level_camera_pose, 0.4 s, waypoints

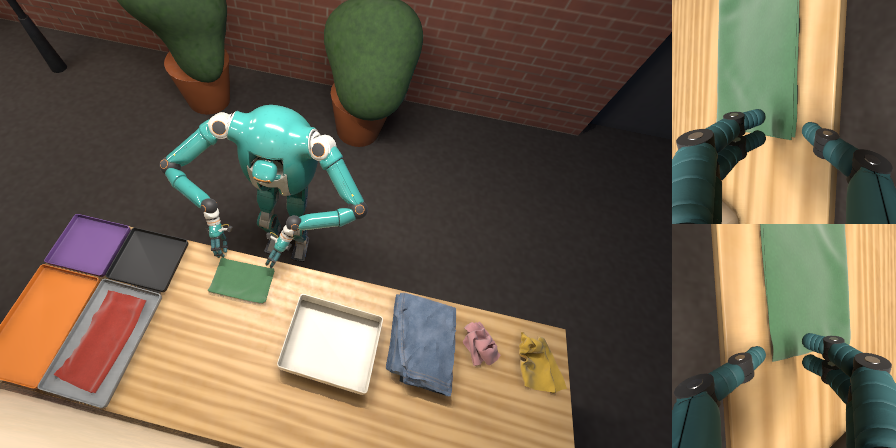R -456 1634 732, 20 74 -65, -18 -62 -76, 35, tips 0 -26 145, 12 25 147, -12 25 147. L -220 1632 688, -46 74 -49, 18 62 77, 35, tips 0 26 146, 12 -26 147, -12 -25 147. Base. Camera 2483, 5 87 48, 100 -5 0
R386909433520574435482438424035t500500500i500500500m500500500 L445908422454574451518562577035t500500500i500500500m500500500 B500500500

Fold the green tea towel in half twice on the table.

R389900427515583447449461423092t500471500i500529500m500528500 L449905423454574451518562576066t500516500i500485500m500484500
